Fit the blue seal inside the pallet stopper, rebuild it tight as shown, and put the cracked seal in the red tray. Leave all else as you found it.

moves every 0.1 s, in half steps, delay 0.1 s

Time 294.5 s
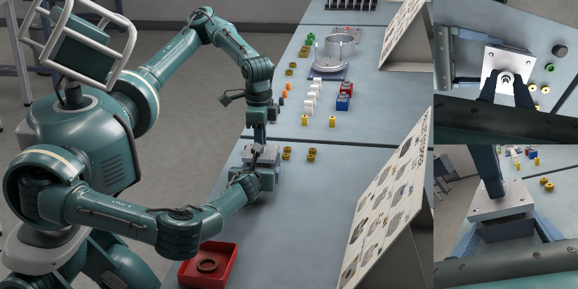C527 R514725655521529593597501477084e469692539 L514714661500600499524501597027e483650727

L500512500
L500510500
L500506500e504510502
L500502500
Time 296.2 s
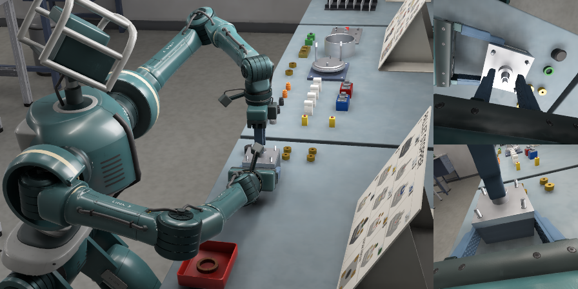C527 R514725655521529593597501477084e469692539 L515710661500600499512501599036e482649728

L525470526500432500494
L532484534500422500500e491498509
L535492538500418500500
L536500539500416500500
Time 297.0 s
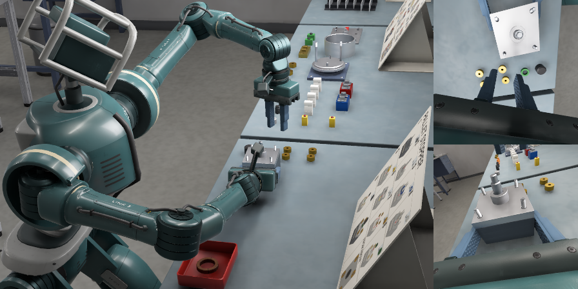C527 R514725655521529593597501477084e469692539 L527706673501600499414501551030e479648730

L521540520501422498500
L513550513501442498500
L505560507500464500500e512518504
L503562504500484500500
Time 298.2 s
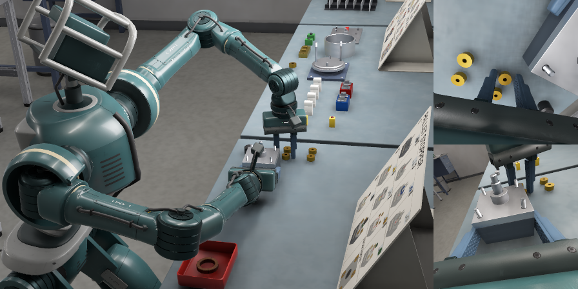C527 R514725655521529593597501477084e469692539 L531730677501600500400501498030e483653730

hold
hold
hold
L501500503500500500470
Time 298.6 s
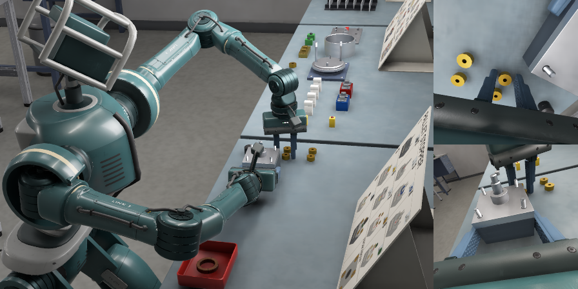C527 R514725655521529593597501477084e469692539 L531730677501600500400501498030e483653730

hold
hold
hold
hold
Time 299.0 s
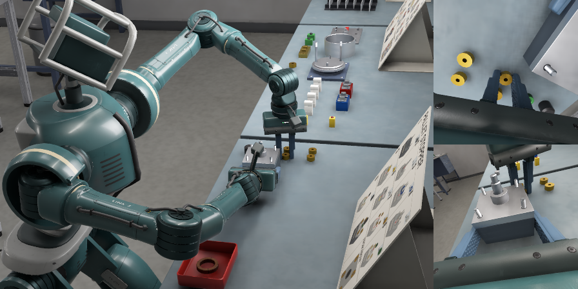C527 R514725655521530593597501477084e469692539 L531730677501600500400501498020e482653730

hold
L502488501
L503474499
L501460498
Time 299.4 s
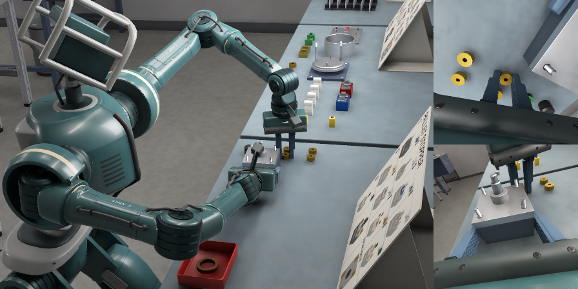C527 R514725655521530593597501477084e469692539 L532729677501600500400501498020e482653730

L498450499
L496446498
L495448493e492488498
L489454481
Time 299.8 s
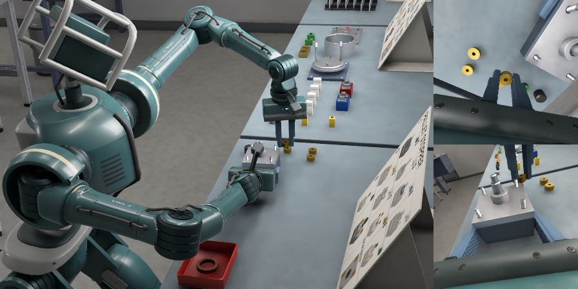C527 R514725655521530593597501477084e469692539 L531718677501600500400501499020e480649730

L483464471
L479474467
L475486465
L478496464
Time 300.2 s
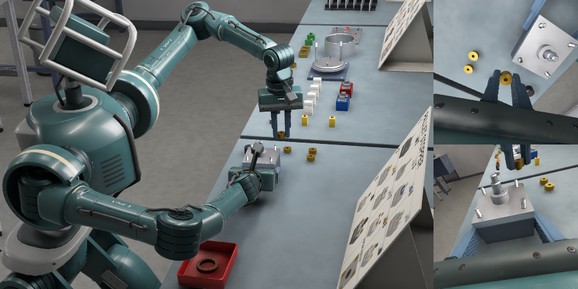C527 R514725655521530593597501477084e469692539 L527711670501600500400501498020e480646728

L479500467
L488506480
L495508493
hold
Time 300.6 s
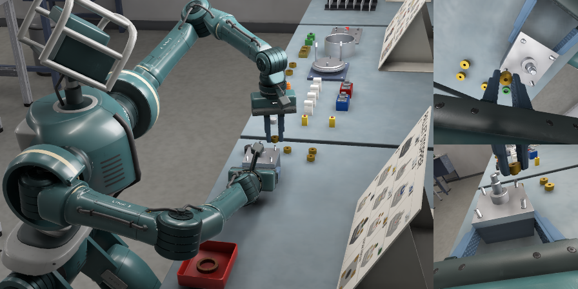C527 R514725655521530593597501477084e469692539 L524711665501600500400501498020e480644725

L500502500
hold
hold
hold
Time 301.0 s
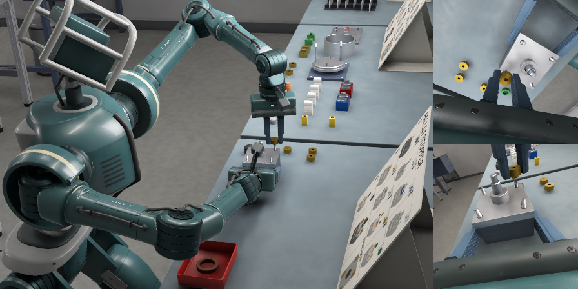C527 R514725655521530593597501477084e469692539 L524712665501600500400501498020e481644725

L502500501
L501502503
L499504502
L499506502
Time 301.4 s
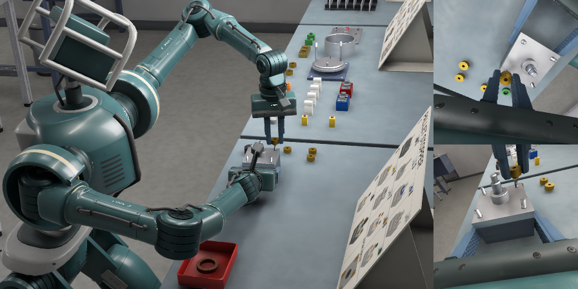C527 R514725655521530593597501477084e469692539 L524712665501600500400501498020e481644726

L500506500
L500506500
L500504500
L500504500
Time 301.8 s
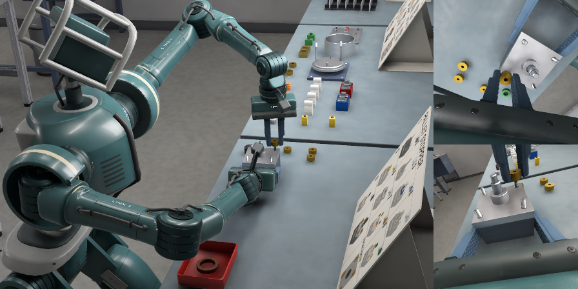C527 R514725655521529593597501477084e469692539 L524714665501600500400501498020e481645726

L500504500
hold
hold
hold
